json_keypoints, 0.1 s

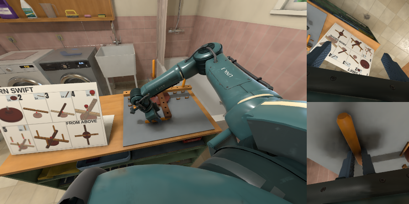R 398 -243 27, -15 -47 -87, 95 -31 0, 16. L 354 220 491, 0 0 -100, 0 100 0, 110. Base. Head -29 43. Camera 101 -40 496, 63 -36 -69, -49 -87 0
{"right": {"points": [416.2, -185.8, 131.6, 380.6, -237.0, 27.4, 415.3, -248.2, 27.5]}, "left": {"points": [353.6, 220.5, 611.2, 353.6, 285.5, 491.2, 353.8, 155.5, 491.2]}, "base": [0.0, 0.0, 0.000], "head": [-0.511, 0.757]}

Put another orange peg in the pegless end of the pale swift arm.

{"right": {"points": [416.6, -185.1, 136.6, 385.4, -237.5, 32.4, 411.4, -245.9, 32.4]}, "base": [-0.2, 0.0, 0.000]}
